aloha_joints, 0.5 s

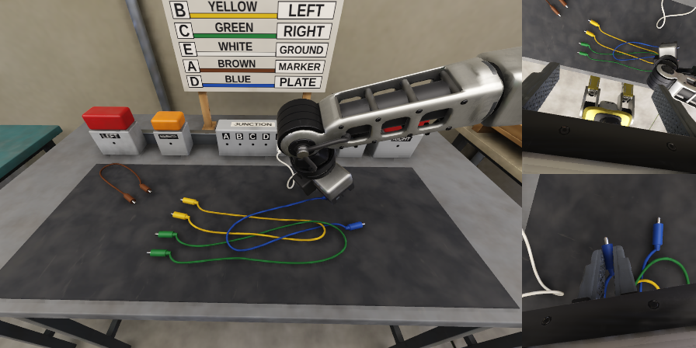R joints 104 24 -110 111 -99 98 147, 421 -144 54, 23 -44 -87, -88 -47 0, 12. L joints 146 9 -118 49 -38 115 -142, 431 107 430, 0 0 -100, 0 -100 0, 110. Torso joints 348. Base. Head 0 43. Camera 123 0 385, 73 0 -68, 0 -100 0
[2.553, 0.161, -2.064, 0.859, -0.657, 2.010, -2.481, 1.00, 1.811, 0.411, -1.918, 1.935, -1.730, 1.702, 2.572, 0.11, 0.348, 0.000, 0.000, 0.000, 0.001, 0.749]

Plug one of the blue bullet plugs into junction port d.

[2.554, 0.165, -2.064, 0.869, -0.657, 2.005, -2.478, 1.00, 1.827, 0.302, -1.906, 1.903, -1.809, 1.607, 2.325, 0.00, 0.350, 0.000, 0.000, 0.000, 0.001, 0.749]
